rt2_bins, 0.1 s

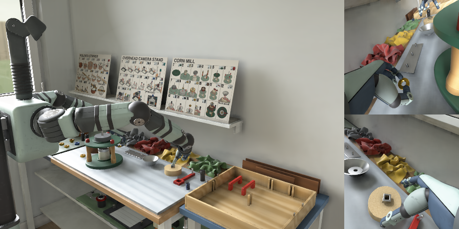R 605 -318 78, -13 43 -89, 96 28 0, 81, tips 13 -10 103, 20 90 104, 6 90 105, -8 34 55. L 602 140 39, -28 -31 -91, -75 66 0, 11, tips 15 -22 91, 15 -54 92, 5 -37 57, -8 -35 51. Base. Camera -375 -1211 657, 70 66 -25, 68 -73 -1

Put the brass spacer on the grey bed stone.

0 128 128 128 128 128 128 2 128 128 128 128 128 128 128 128 128 128 128 128 128 127 134 128 128 128 229 128 128 128 128 128 128 128 128 128 128 128 128 128 128 128
